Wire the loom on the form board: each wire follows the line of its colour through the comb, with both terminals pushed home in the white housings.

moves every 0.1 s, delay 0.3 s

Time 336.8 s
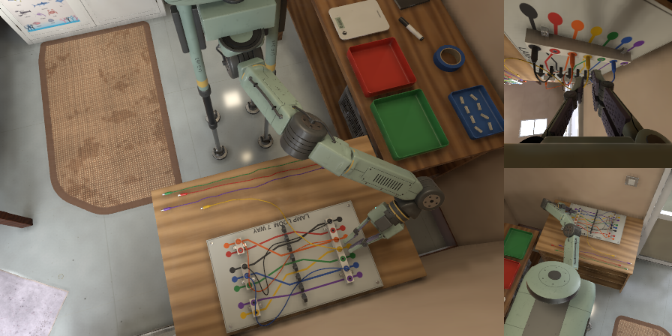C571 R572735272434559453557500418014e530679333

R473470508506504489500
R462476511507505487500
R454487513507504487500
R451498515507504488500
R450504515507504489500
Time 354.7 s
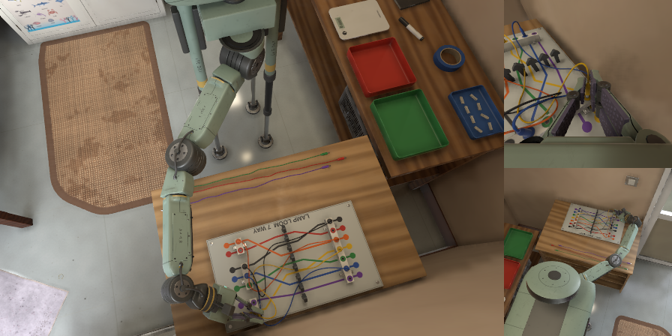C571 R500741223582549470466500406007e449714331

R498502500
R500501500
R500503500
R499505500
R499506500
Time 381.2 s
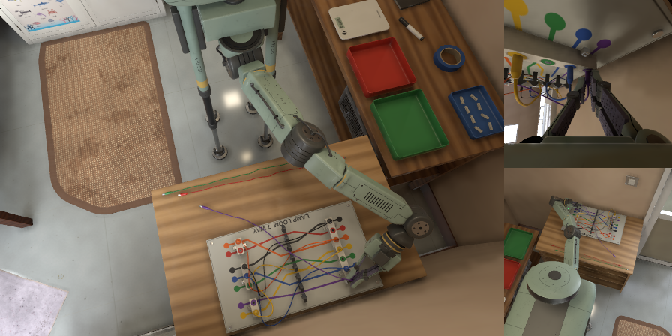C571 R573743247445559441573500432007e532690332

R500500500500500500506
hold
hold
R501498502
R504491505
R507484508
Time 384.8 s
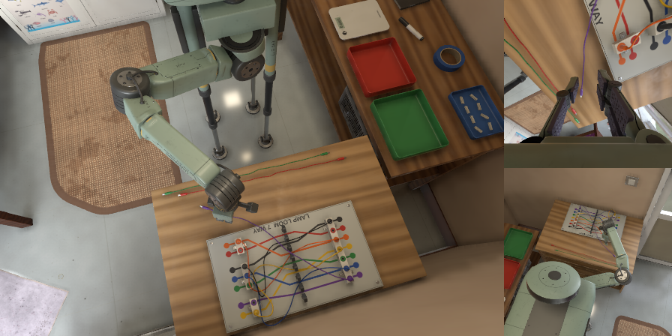C571 R477732295495600498478497403032e421673361

R483519507
R492510503
hold
hold
hold
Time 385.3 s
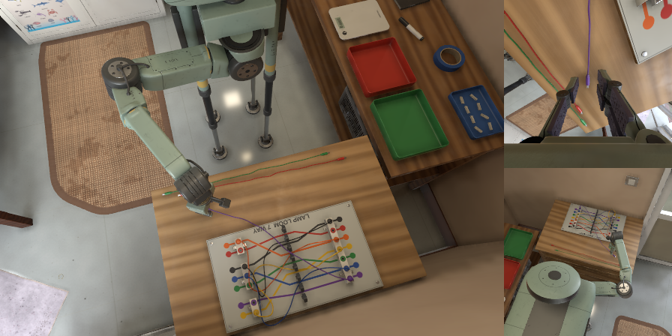C571 R462744302501600500473500404032e410682376

R500509500501501500482
R500518501
R500520500
R500517500
R501515500
R501513500
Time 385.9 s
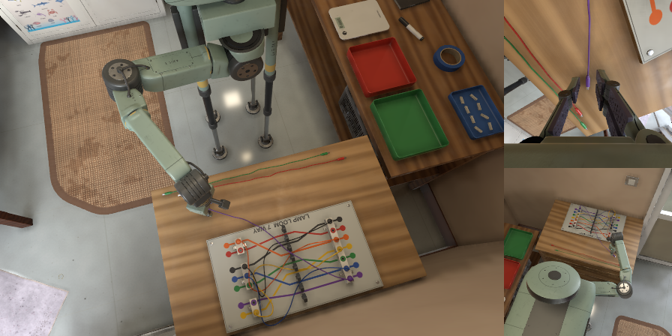C571 R462748302500600501472501404024e410684375

R500507500
hold
R500501500499500500486
hold
hold
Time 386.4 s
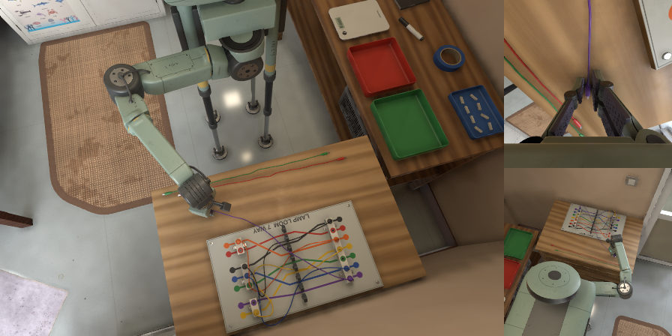C571 R462755302500600501472501404014e409687375

R500500500
hold
hold
hold
hold
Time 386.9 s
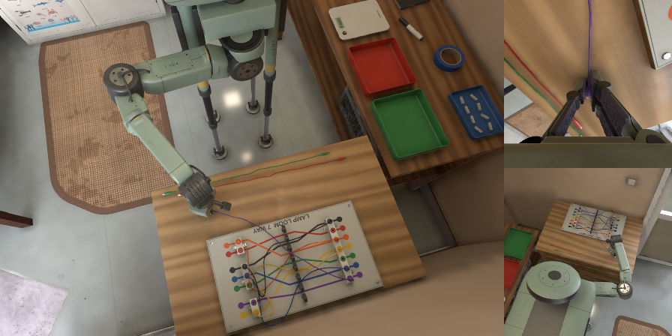C571 R462755302500600500472500404007e409687375

R503489500
R507479500
R518475505500500497500
R529478512500499494500
R537478518499498492500
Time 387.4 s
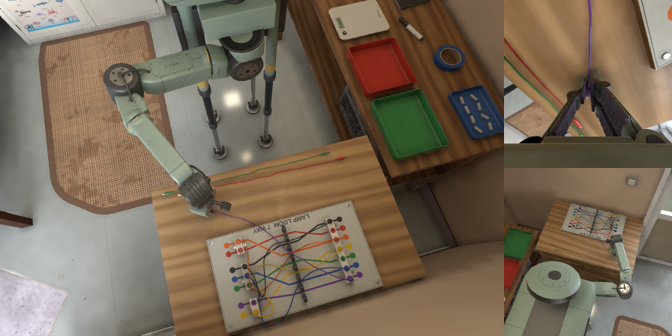C571 R463752302500600500472500404007e410685375

R543478521498498490500
R545479522498498489500
R545479522499498489500
R543474522499498488500
R537468521498497487500
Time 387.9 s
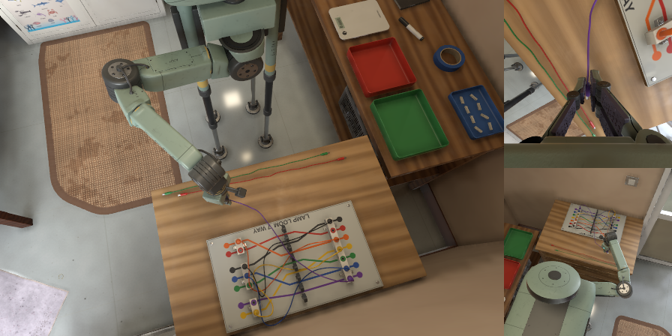C571 R479741309511599498474501403007e410683376

R528460519498497484500
R518452515497496483500
R507447511497496482500
R498446508498496483500
R493447505498497483500
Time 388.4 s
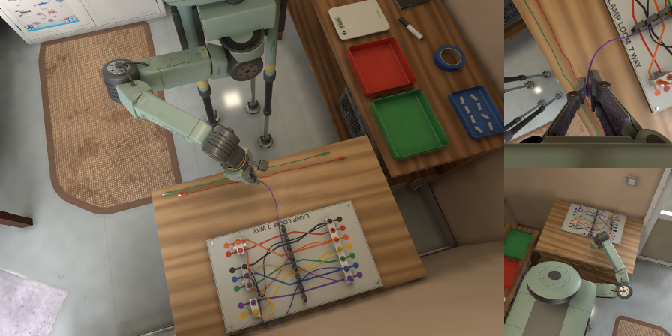C571 R500722321536593494479502402007e408686379

R492446505498497483500
R492445505497496483500
R490446503497496484500
R484452494498497486500
R478458483498497487500
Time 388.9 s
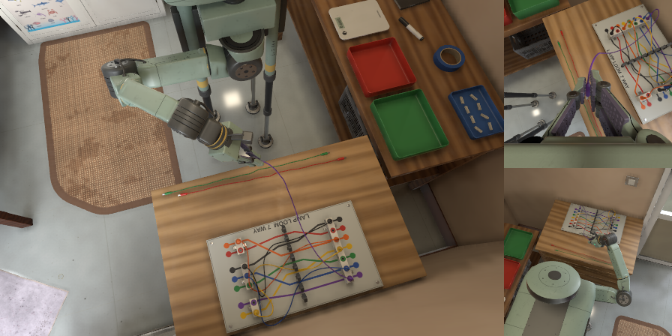C571 R499693325563577493486502401007e405693384

R471475471499498491500e504502488
R467490461
R467499456499500499500
R468502453
R471502452
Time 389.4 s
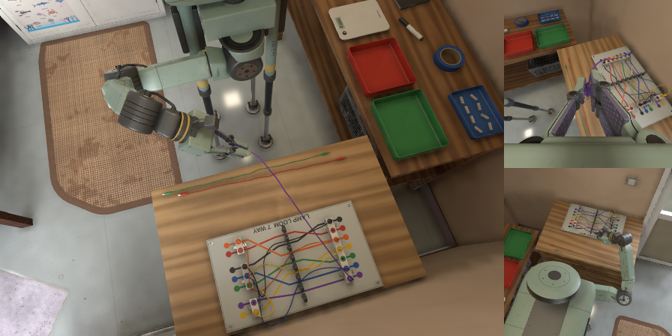C571 R488672317578562494492501400007e406694379

R474502451
R477502450500503501500
R479502448500505501500
R481501446500508501500
R484501445499511501500
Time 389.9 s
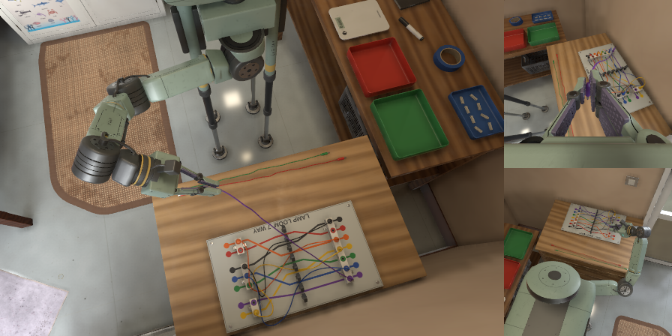C571 R472672292579561494492500400007e414690365

R487501444499514501500
R490502445499517501500
R494502449500518501500
R497502453500519501500
R501502460499520501500
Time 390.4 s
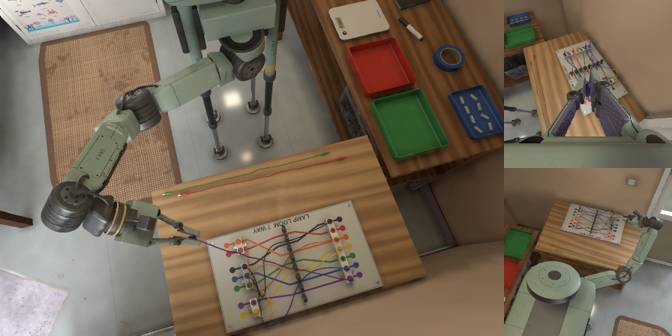C571 R464672264577561481475501403007e426682351

R503501463499520501500
R504501466499520500500
R505502466499519500500
R505503469499518500500
R507504474499516500500
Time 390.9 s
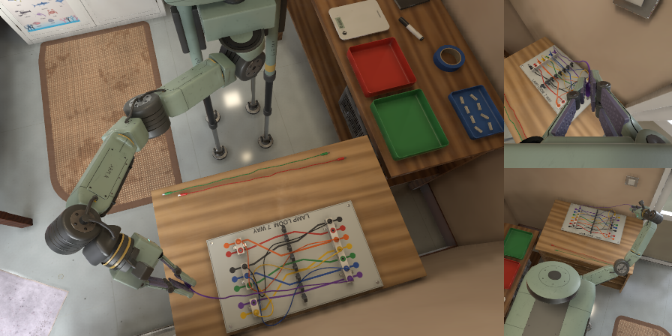C571 R464673242566562457445501417007e432679347

R513509483500512500500
R519513493500507500500
R521514499e493504505
R518512502
R510507502
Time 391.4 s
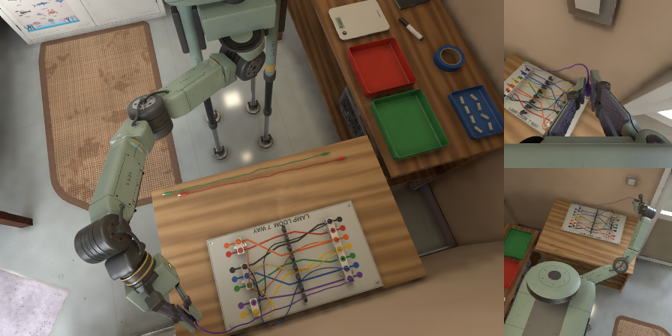C571 R468675229553562442425501433007e433678346

hold
hold
hold
hold
hold
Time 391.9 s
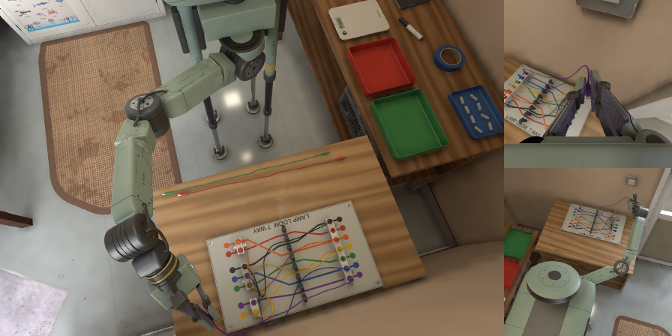C571 R475680229551562440424500436007e431680347

R501501509
R503504518
R505508521
R509513518
R514520512500498500500
R517523507500496500500
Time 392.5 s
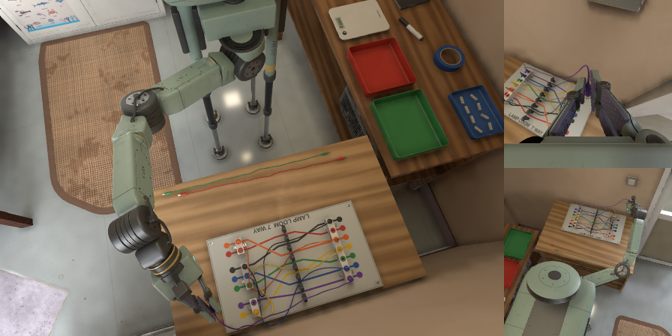C571 R477682235551561440423500436007e425681352

R516520504500493500500
R513513502500490500500
R511509501501488500500
R510509501500488500500
R510509500500488500500
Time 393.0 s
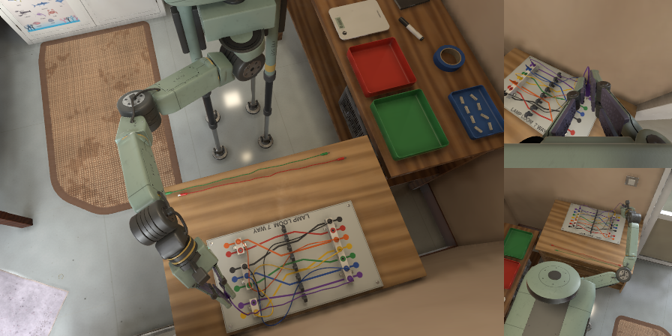C571 R484691239556561445430500428007e423688353

R509508500500489500500
R508507500500490500500
R506505500500493500500
R504503501500496500500
hold
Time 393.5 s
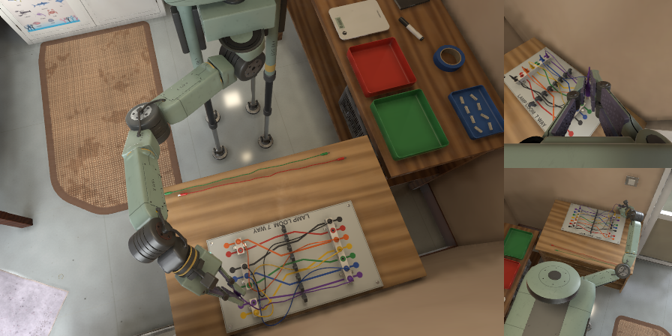C571 R489696240566561457446500416007e427692347

hold
hold
R499502505499497498500
R499503512498493496500
R499505519498489494500
R502507526497486492500
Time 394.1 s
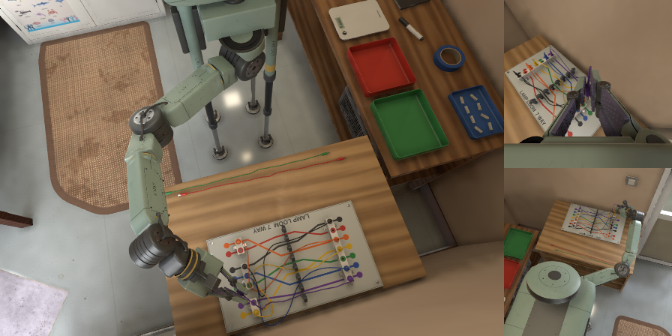C571 R491697240568561461450500413007e429693345

R511513535497488493500
R519518539498491495500
R520525525
R516534502
R508537478
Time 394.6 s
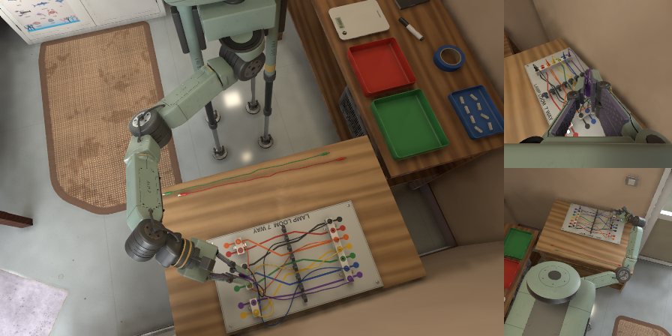C571 R493702254581551472468500405007e422708352

R500535463
R498535456500500500500
R500534457
R505533461
R509532467
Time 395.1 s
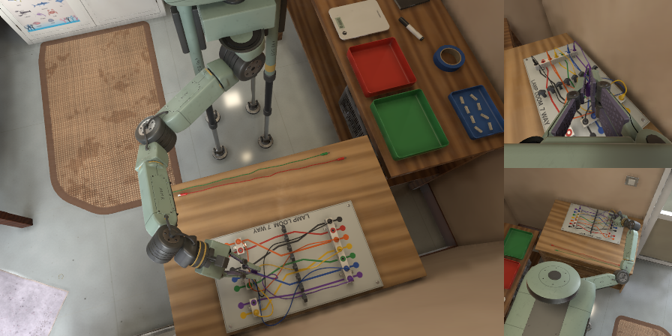C571 R498717249583550476472500404007e427715348

R508530476
R503526486
R499516494
R499507498
hold
